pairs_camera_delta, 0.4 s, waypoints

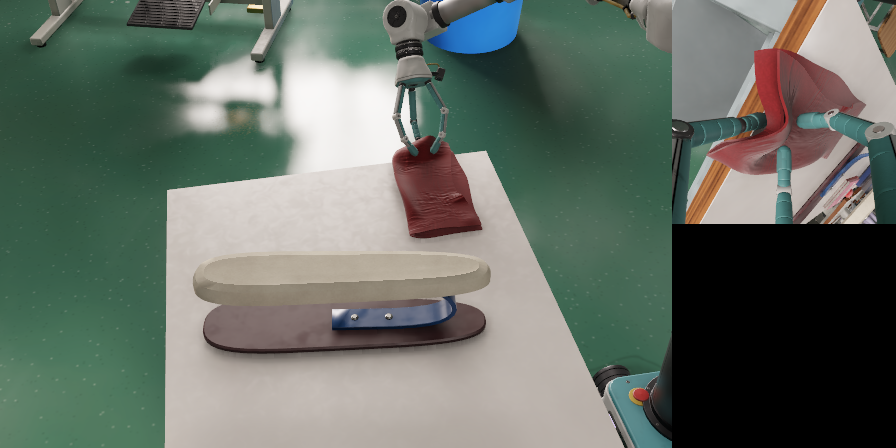R 189 -160 1866, 13 99 -6, 7 -7 -99, 32, tips 0 -24 199, 19 11 200, -20 11 200. Base. Camera 1142, -5 -75 -66

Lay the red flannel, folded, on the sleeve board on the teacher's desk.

position x=-1 y=-1 z=+3 rotation rx=+0.0 ry=-0.3 rz=+0.4 grip=-17 thumb thumb_x=+0 thumb_y=+8 thumb_z=+0 index index_x=-8 index_y=-5 index_z=+0 middle middle_x=+8 middle_y=-5 middle_z=+0
